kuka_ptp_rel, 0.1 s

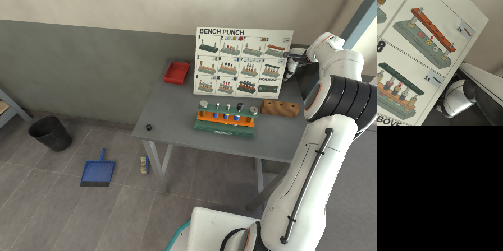R joints 17 44 60 12 38 -40, 885 -178 48, 15 0 -99, 99 -1 15, 13, tips 21 45 176, 34 79 178, 9 80 177, -15 60 80, -31 59 73. Torso joints 376. Base. Camera 17 170 597, 62 12 -78, 19 -98 0

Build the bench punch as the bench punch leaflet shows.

PTP_REL {A1 0.37, A2 -2.46, A3 3.54, A4 1.37, A5 -0.99, A6 -1.16}
GRIP(0.0)
